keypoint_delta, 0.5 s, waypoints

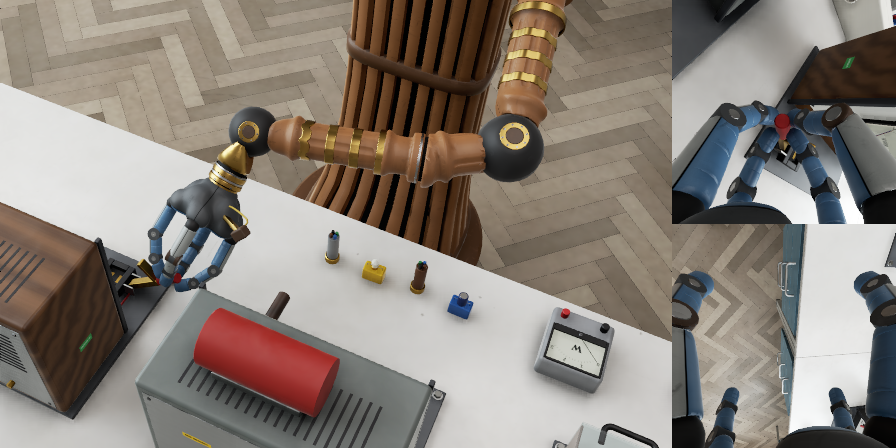R -502 887 1388, -6 99 -15, -92 -11 -37, 195, tips 0 -110 179, 109 0 179, 0 109 179, -109 0 179. L -223 1120 772, -48 68 -56, -15 -69 -71, 18, tips 0 18 178, 21 0 180, 3 -19 179, -17 1 177. Camera 2119, 4 78 62, 100 -5 0

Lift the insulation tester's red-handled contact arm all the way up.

R500500500500500500500500500 L516514490491498506483499518t500502500i501500500m500498500r499500500
